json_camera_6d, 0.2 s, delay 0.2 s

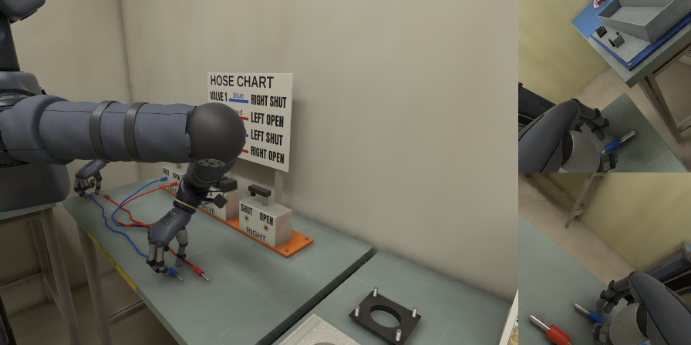R -210 224 716, -2 95 32, -68 22 -70, 22, tips 15 29 124, 24 65 125, 7 65 125, -10 40 66, -21 40 59. L -646 77 1143, -1 95 31, 75 -20 64, 22, tips 15 -28 124, 23 -65 125, 6 -65 125, -10 -40 66, -21 -39 60. Base. Camera 465, 1 -95 -31
{"right": {"position": [-0.210, 0.224, 0.716], "rotation": [0.735, 0.227, -0.639, -0.677, 0.223, -0.701], "gripper": 0.022, "thumb": [0.015, 0.029, 0.124], "index": [0.024, 0.065, 0.125], "middle": [0.007, 0.065, 0.125], "ring": [-0.010, 0.040, 0.066], "little": [-0.021, 0.040, 0.059]}, "left": {"position": [-0.646, 0.077, 1.143], "rotation": [-0.665, -0.244, 0.706, 0.747, -0.198, 0.635], "gripper": 0.022, "thumb": [0.015, -0.028, 0.124], "index": [0.023, -0.065, 0.125], "middle": [0.006, -0.065, 0.125], "ring": [-0.010, -0.040, 0.066], "little": [-0.021, -0.039, 0.060]}, "base": [0.000, 0.000, 0.000]}

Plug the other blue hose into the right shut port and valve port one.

{"right": {"position": [-0.210, 0.236, 0.719], "rotation": [0.735, 0.226, -0.639, -0.677, 0.224, -0.701], "gripper": 0.022, "thumb": [0.015, 0.029, 0.124], "index": [0.024, 0.065, 0.125], "middle": [0.007, 0.065, 0.125], "ring": [-0.010, 0.040, 0.066], "little": [-0.021, 0.040, 0.059]}, "left": {"position": [-0.647, 0.090, 1.147], "rotation": [-0.663, -0.244, 0.708, 0.749, -0.198, 0.633], "gripper": 0.023, "thumb": [0.015, -0.027, 0.124], "index": [0.024, -0.065, 0.125], "middle": [0.006, -0.066, 0.125], "ring": [-0.010, -0.040, 0.066], "little": [-0.021, -0.039, 0.060]}, "base": [0.000, 0.000, 0.000]}
